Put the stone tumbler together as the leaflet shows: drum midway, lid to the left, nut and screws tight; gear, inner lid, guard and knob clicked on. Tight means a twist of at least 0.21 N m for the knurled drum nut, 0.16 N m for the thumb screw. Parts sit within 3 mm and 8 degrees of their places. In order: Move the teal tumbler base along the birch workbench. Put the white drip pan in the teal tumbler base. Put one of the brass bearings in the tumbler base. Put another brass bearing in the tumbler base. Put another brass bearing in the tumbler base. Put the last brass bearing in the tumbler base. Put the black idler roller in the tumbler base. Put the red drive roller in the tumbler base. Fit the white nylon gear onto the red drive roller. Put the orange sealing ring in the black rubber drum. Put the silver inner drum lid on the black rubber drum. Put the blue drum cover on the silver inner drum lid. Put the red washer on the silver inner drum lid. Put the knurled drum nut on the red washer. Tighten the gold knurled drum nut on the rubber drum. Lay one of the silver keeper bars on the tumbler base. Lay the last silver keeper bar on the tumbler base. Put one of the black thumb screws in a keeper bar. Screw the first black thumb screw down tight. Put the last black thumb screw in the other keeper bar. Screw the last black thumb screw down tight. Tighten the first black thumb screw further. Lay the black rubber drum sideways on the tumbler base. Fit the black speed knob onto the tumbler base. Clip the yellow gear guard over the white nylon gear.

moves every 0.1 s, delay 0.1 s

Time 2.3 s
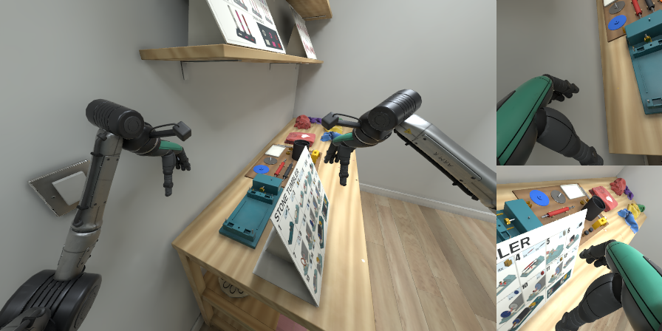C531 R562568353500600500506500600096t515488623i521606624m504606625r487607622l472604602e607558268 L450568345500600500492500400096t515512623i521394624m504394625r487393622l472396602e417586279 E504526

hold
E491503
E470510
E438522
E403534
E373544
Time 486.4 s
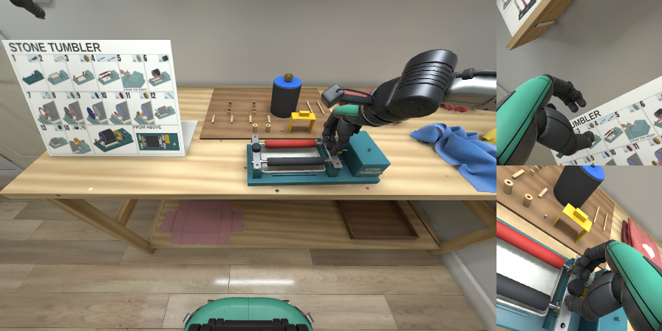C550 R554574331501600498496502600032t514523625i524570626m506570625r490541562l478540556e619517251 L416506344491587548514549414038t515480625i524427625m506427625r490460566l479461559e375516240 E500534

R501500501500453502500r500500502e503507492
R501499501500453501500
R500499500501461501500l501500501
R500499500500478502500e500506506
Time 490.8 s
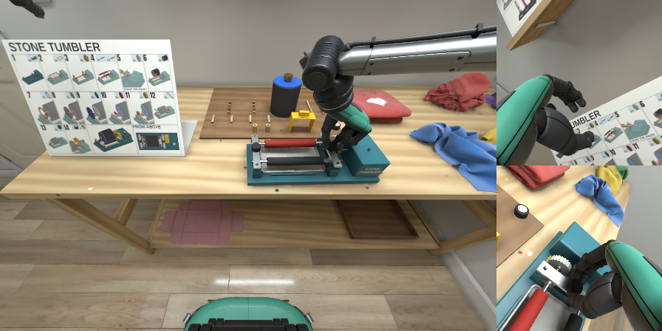C550 R554574331501600499599499515017t513528624i524558626m506560626r490543556l478542551e595507277 L416506344491587548514549414038t515480625i524427625m506427625r490460566l479461559e375516241 E500534

R498501501500464501500t500498500i499501500m500501500
R498501500500451501500t500498500i499501500m500501500e531501473
R499500500500446501500t500497500i499502499m500501499
R499500499500445501500t501494500i500510499m500509499r500500503l500499503
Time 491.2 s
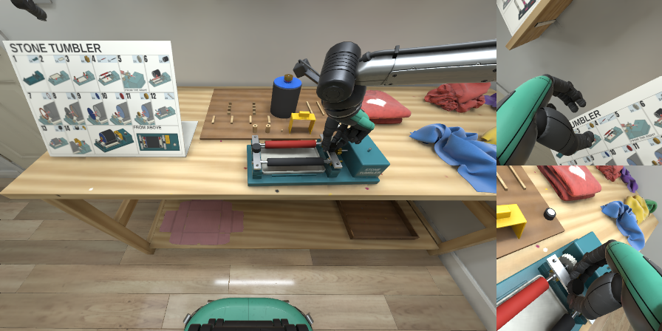C550 R554574331500600499579500561022t513525624i523562626m506563627r490542556l478542551e605508267 L416506344491587548514549414038t515480625i524427625m506427625r490460566l479461559e375516241 E500534

R499500499500445501500t501496500i501511499m500510498r500499504e537518460
R500500499501445501500t501500500i501507500m501506499r500497504l501498506
R500499499501445501500t501502500i501501500m501501500r500499505l500499503
R501499500501447501500t501502500m500499500r500500504l500500503
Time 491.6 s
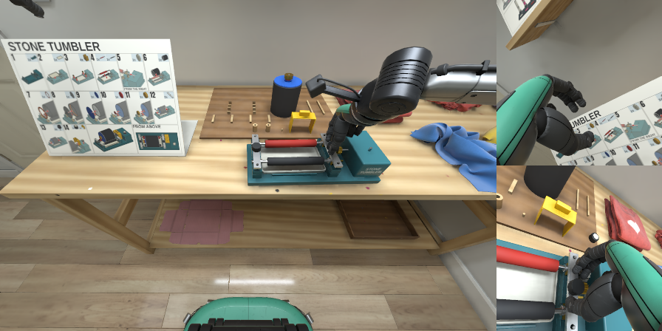C550 R554574331500600498524502597035t514521624i524571625m506572625r490540560l478540554e616513256 L416506343491587548514549414038t515480625i524427625m506427625r490460566l479461559e375516240 E500534

R501499501501450501500i500499500r500501503l500500502e512513478
R501500501501452501500i500499500m500499500r500500502
R500499501501453501500r500500502l501500502
R501499500500455502500
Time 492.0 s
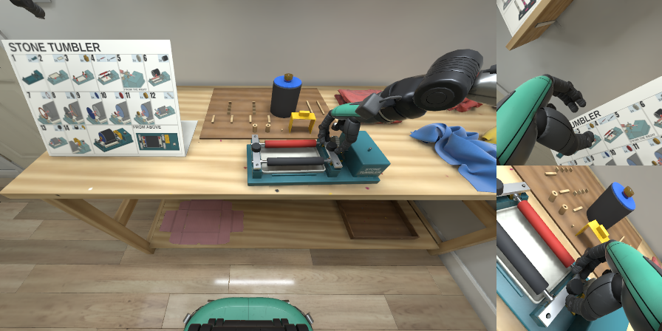C550 R554574331501600499447501585032t515523624i524570625m506570625r490540565l478539558e622520247 L416506344491587548515549414038t515480625i524427625m506427625r490460566l479461559e375516240 E500534

R501499501500470502500l501500501
R500499501500487501500
hold
Rt500501500i500498500m500498500
